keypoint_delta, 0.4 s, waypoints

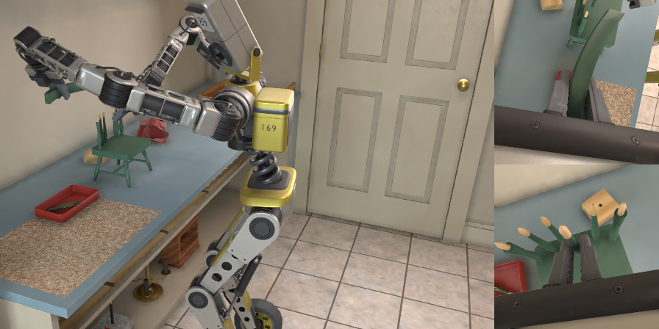R -439 580 1728, -66 70 28, 40 1 92, 10. L -546 439 1509, 17 85 50, 95 0 -32, 18. Base. Camera 798, 1 40 92, 100 -3 0

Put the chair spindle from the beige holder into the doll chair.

R469508514504499508496498490 L500500500483500506517500494 B500500500
